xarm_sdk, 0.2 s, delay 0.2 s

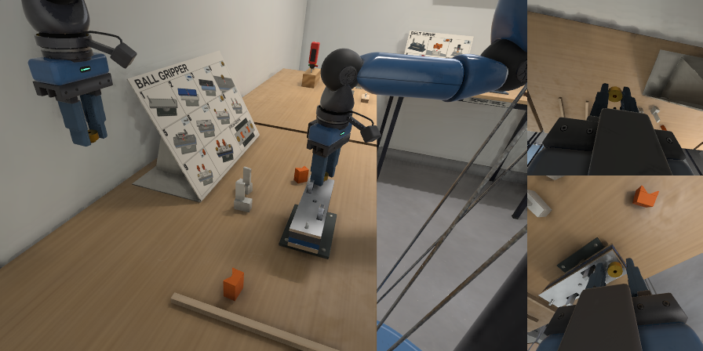R 317 -119 93, -1 -1 -100, -38 -92 2, 39. L 696 109 208, 0 0 -100, -2 -100 0, 25. Base. Camera 292 459 426, 23 -82 -52, -95 -30 6
right.set_servo_cartesian([316.7, -119.0, 92.7, 179.0, 0.4, -22.4])
right.set_gripper_position(356)
left.set_servo_cartesian([696.3, 109.4, 208.5, -179.7, -0.1, -1.2])
left.set_gripper_position(226)
base.move(0.0, 0.0, 0.0)

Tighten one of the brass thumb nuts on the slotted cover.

right.set_servo_cartesian([316.7, -119.4, 92.4, 179.0, 0.4, 27.4])
left.set_servo_cartesian([696.4, 109.3, 208.6, -179.7, -0.1, -1.2])
left.set_gripper_position(174)
